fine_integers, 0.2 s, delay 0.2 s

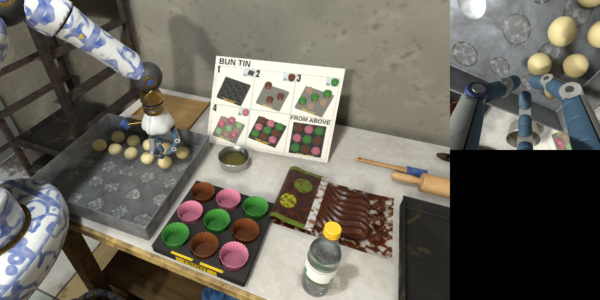R 493 -142 90, 1 0 -100, 100 8 1, 15, tips 0 -16 147, 14 8 147, -14 8 147. Base. Camera -77 -647 706, 68 35 -64, 44 -90 -3
49316,-14237,8975,21178,23042,115,1536,0,-1563,14676,1355,784,14662,-1356,803,14653,0,0,0

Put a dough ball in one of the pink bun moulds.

50937,-11830,8977,21236,23048,26,1564,0,-1648,14639,1374,785,14645,-1368,803,14650,-3,11,0
